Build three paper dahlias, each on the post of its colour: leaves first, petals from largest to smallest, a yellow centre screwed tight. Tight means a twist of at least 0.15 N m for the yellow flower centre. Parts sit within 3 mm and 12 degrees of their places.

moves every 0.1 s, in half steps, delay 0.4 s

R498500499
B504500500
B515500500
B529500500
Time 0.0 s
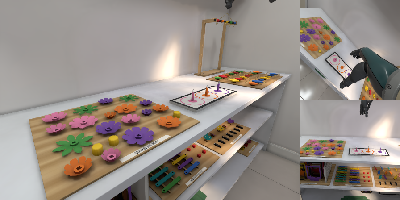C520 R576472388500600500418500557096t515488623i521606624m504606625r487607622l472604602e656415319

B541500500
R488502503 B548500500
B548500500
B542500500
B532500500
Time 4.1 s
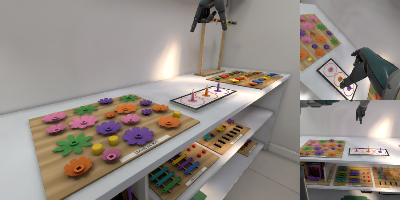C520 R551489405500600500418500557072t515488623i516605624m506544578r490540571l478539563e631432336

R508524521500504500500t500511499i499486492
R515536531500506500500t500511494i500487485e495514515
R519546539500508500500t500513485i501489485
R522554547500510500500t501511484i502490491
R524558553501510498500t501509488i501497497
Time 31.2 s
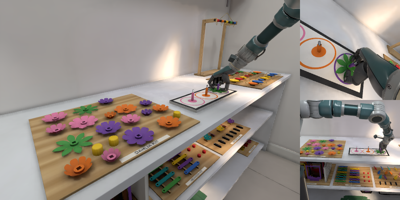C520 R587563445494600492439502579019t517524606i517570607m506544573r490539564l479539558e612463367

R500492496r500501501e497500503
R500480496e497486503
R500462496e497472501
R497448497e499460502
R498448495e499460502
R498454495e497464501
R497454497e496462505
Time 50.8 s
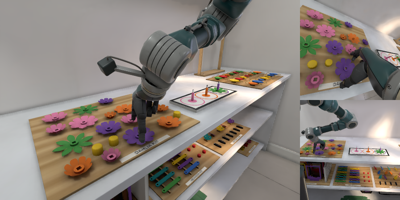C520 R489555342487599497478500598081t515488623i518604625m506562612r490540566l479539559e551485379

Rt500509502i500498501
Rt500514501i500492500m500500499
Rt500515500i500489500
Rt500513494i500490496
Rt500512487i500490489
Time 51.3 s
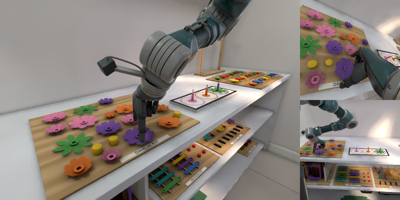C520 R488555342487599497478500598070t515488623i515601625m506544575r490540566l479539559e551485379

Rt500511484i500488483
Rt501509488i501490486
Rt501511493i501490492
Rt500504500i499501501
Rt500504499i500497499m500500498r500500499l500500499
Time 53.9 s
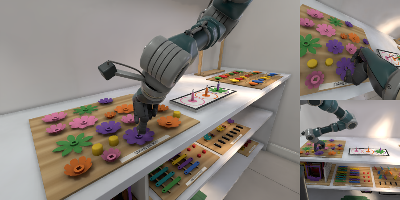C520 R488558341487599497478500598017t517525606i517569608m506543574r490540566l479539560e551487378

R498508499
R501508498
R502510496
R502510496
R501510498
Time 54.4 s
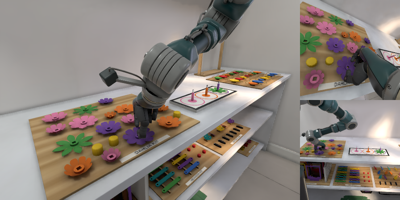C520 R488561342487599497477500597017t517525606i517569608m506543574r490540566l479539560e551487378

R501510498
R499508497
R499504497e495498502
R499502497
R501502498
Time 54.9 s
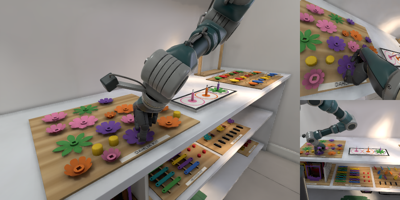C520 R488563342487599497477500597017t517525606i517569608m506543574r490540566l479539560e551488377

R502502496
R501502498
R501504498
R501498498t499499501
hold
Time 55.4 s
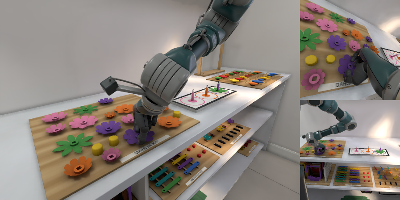C520 R488565342487599497477500597017t517525606i517569608m506543574r490540566l479539560e550489377

hold
hold
hold
hold
Rt501505500i500495500
hold
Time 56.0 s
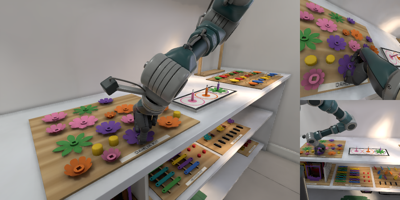C520 R488565342487599497477500597018t517524607i517569608m506543574r490540566l479539560e550489377

R500502496i501495500
Ri501495500
R501502498t500502500i501495500
Ri500497500
Rt500503500i499501500
hold
Rt500501499i500497499r500500499l500500499
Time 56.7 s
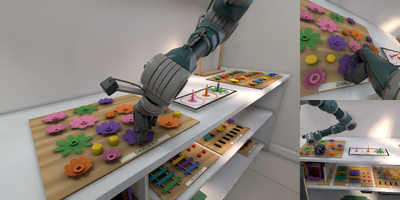C520 R488565341487599497477500597010t517529607i518563608m506543574r490540566l479539560e550489377

Rt500502498i501494498m500500497r500500497l500500497
Rl501500497
Rt500504498i501494498m500500497r500500497
Ri501495498m500500497r500500497l501501497
Rt500503498m500500497r500500497
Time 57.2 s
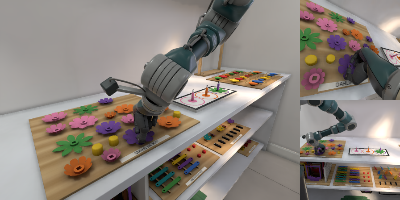C520 R488565342487599497477500597007t517530607i518562608m506543574r490540566l479539559e550489377

Rt500504498m500500497r500500497
Ri501494498m500500497r500500497l500500498
Rm500500497l500500498
Rm500500497r500501498l500500498
R501496498i501494497m500500497r500501498l500501498
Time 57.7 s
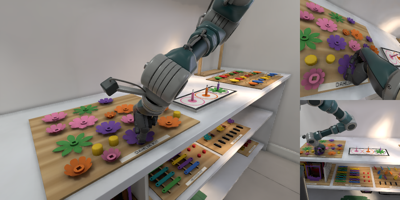C520 R488565342487599497477500597007t517530607i518561608m506544569r490540561l479540555e550489377

R501490498m500501498
R499484497t500503498i500495498r499501499
R499478497t500502498i500496498m500501501r499501500l500500501
R499474497m500500503r499501502l500500502
R500472500
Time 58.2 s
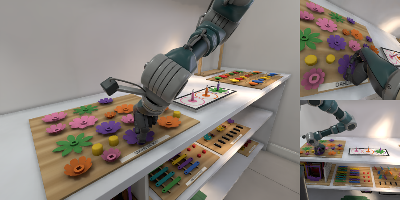C520 R488564342487599497477500597007t517530607i518561608m506544564r491541557l479541552e551488377

R500472500m500499503r500500502l500499502
R501474498
R501480498
R499486497
hold
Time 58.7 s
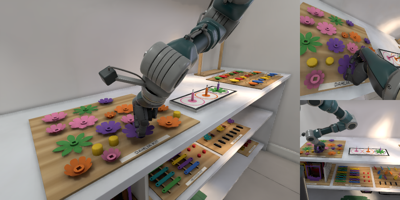C520 R488559342487599497477500597008t517530607i518561608m506544566r490542559l478541553e551487378

hold
hold
R504498500
R507498503
R510494507e511486509
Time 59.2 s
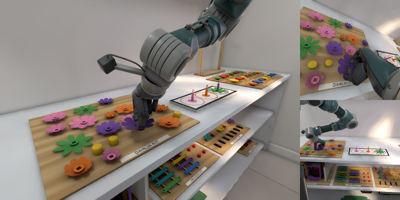C520 R488554342487599497477500597007t517530607i518561608m506544568r490542560l478540554e552486379

R515492511
R520488518
R524486524
R530482531
R535480533500498500500
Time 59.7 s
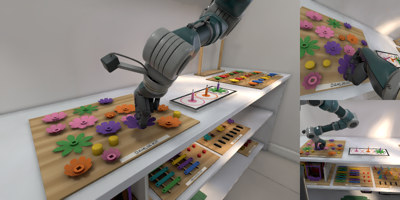C520 R490554343487599497477500597007t517530607i518561608m506544568r490542560l478540554e553484380

R541480540e559444516
R547480547
R552482554
R557484559500498500500
R562488563
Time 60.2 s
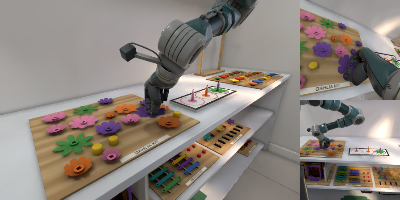C520 R499549353487599497476500597007t517530607i518561608m506544568r490542560l478540554e566473384

R563494566
R564496566503498499500
R564496566
R566496567500498500500
R565496569
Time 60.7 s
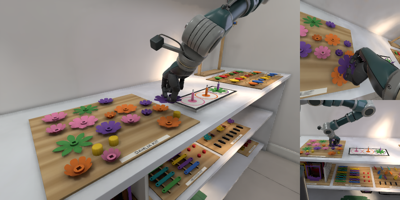C520 R515546369487599497475500597007t517530607i518561608m506544568r490542560l478540554e587455383

R565496569
R565498569501498498500e543456469
R568498568
R568496568
R565496569
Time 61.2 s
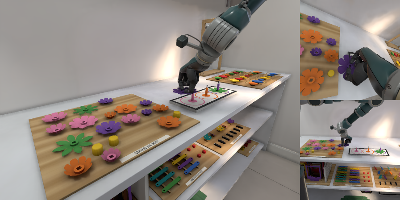C520 R530545386487599497474500597007t517530607i518561608m506544568r490542560l478540554e600442377

R563498570500498500500
R565498569
R565496569
R564496568503498499500
R561496569t500503498i501495498
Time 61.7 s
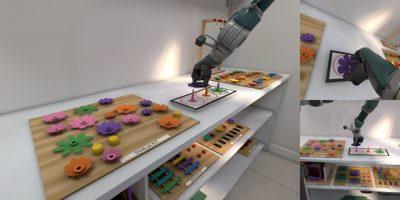C520 R550545407488599496472500596007t517530607i518561608m506544568r490542560l478540554e609431369

R561498565m500501499r500500499l501501499
R558498561500498500500i501494497m500501498r500501498
R553500557t500504498m500500497l500501498
R549502553m500500497r500501498
R541504545501500498500r500501498l500501498
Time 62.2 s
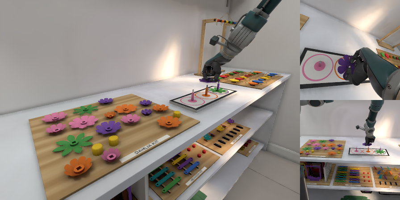C520 R566545424488599497471500596007t517530607i518561608m506544568r490542560l478540554e611429367

R535506540m500501498
R529508533
R525508527t500503498i501495498
R521506521t500501498i501496498m500499502r500499501l500499501
R517502516501498498500m500499503r500499502l501499502
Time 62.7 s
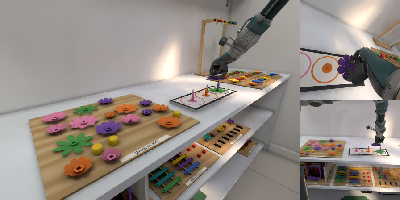C520 R581546439489599496470500595008t517530607i518561608m506545564r490543557l478542551e613436367

R511500509m500499504r500499503l501499503
R505498504
hold
R499496497
hold
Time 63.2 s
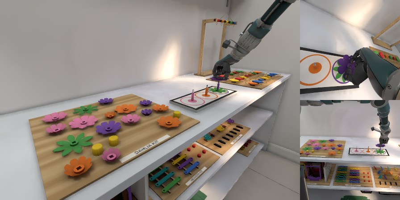C520 R587548445490599496469500595008t517530607i518561608m506544566r490542558l479541553e612442367

hold
hold
hold
R497494497
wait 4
R497498497501502503500
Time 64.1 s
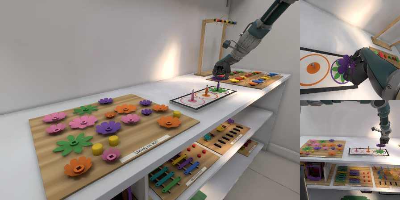C520 R587548445490599497469500595008t517530607i518561608m506544567r490542560l479541554e612442367

R497498497500504504500
R498500499498504505500
R498502499498504504500
R496504498
R497506497
R499506497
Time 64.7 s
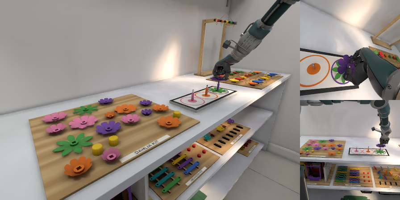C520 R587549445487599496471500596007t517530607i518561608m506544567r490542560l479541554e612443367

R499506497
R498506495e486504511
R497506497
R499504497
hold
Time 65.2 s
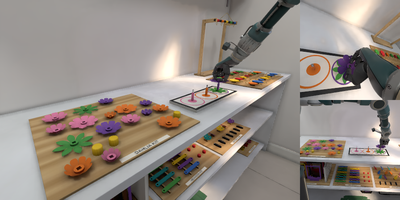C520 R586551446486599496472500596007t517530607i518561608m506544567r490542560l479541554e612444367

R499500497
R499502497
R498504495
R500504496
R499506497
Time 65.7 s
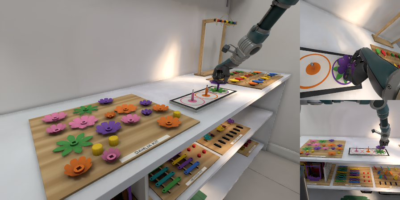C520 R586553445486599496472500596007t517530607i518561608m506544567r490542560l479541554e608444371

R498506499
R499506497
R500506496
R500508496
R497508497
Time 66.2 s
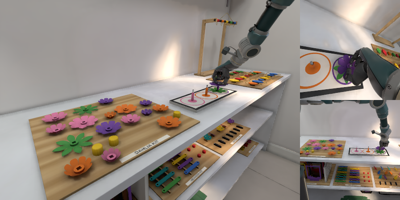C520 R587556445486599496472500596007t517530607i518561608m506544567r490542560l479541554e605443373

R499508497
R497508497
R500508496
R500506496
R499504497e488512508
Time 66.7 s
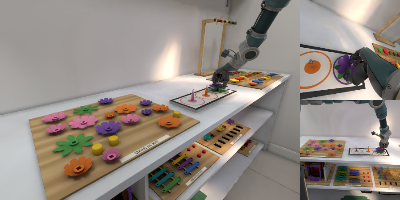C520 R586559446486599496472500596008t517530607i518561608m506544567r490542560l479541554e600444377

R500502496
R500502496
hold
hold
hold
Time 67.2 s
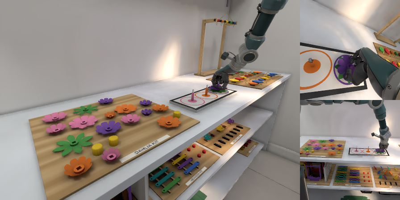C520 R586561445486599496472500596008t517530607i518561608m506544567r490542560l479541554e598445378

Rt500501499i500498499
Rt500499500i500499500
Ri500501500
Rt500498500i500502500
Rt500497500i500503500
Rt500496500i500504500
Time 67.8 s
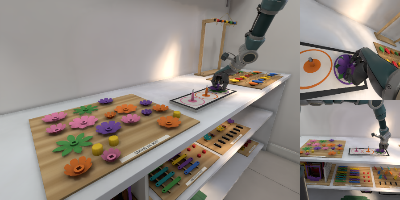C520 R587561445486599496472500596008t517530607i518561608m506544567r490542560l479541554e598446378

Rt499493500i499509500m500500503r500500502l500500502
Rt499494500i498509500m500500505
Rt499495500i498508500m500500505
Rm500500504r500500502l500500502
Rt500501500i500500499m500500503r500498504l500498504
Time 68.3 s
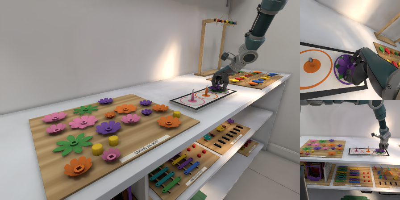C520 R586561445486599496472500596013t517526607i518564608m506544567r490542560l479541554e598446378

Rt500506499i501493498m500499500r500499503l500499502
Rt501513497i502487496m500500497r500500499l500500499
Rt502517495i503484494r500500497l501500497
Rt501512496i501490496m500500497r500500497l501501497
R497498497t500503500i500499501m500500497r500500497
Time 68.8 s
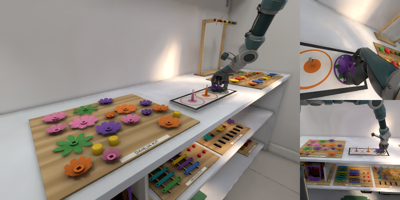C520 R586561445486599496472500596021t517522606i517572607m506544574r490541564l479540559e598446378

Rt499488503i498513505m500499503r500499503l500499503
R499498497t499485504i497515506m500500505r500499505l500498503
Rt499488503i498510503
Ri499504501l500500502
hold
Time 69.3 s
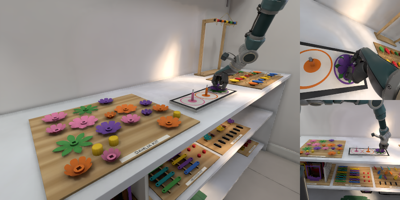C520 R586561445486599496472500596001t517535603i519558603m506543569r490541561l479540556e598446378

hold
Rt501500500
hold
Ri500500501
R500496496
R499492497t500501500i500499500
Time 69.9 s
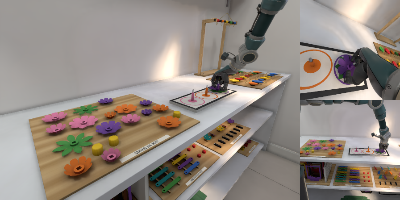C520 R586561445486599496472500596020t517522607i517571608m506543574r490540566l479539560e598446378

R499488497
R499476497
R498464495e524484487
R498456495499500502500t500501500
R500456496
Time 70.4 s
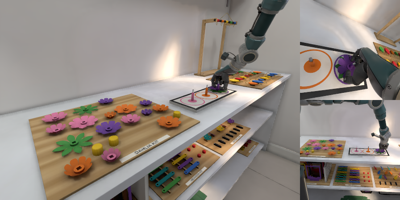C520 R586561445486599496472500596020t517523607i517571608m506543574r490540566l479539560e599445378

R502462496
R499470497
R499476497
R499476497
R499482497
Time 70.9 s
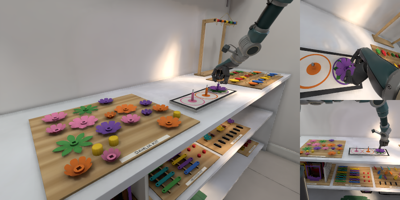C520 R586551445486599496472500596018t517524607i517570608m506543574r490540566l479539560e607440372

R499490497
hold
hold
hold
hold
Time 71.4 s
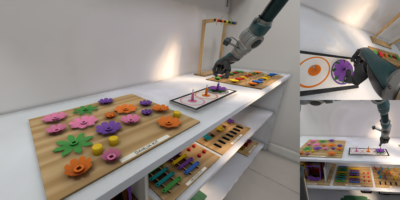C520 R586546445486599496472500596018t517524607i517570608m506543574r490540566l479539560e609436370

Re488502508
R499500497
hold
R498498499
hold
hold
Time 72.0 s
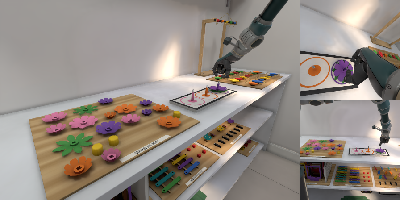C520 R586546445486599496472500596018t517524607i517570608m506543574r490540566l479539560e608436371

R497498497
R494496493
R490494489
R485492484501502498500
R480490480
R476488476501502498500
R469488471
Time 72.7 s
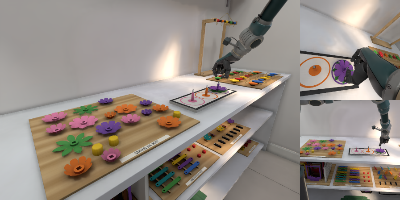C520 R586546445486599496472500596018t517524607i517570608m506543574r490540566l479539560e608436371

R463488466500504500500
R458488461501504498500
R454488457501504498500
R449492453501504498500
R442498450499506497500
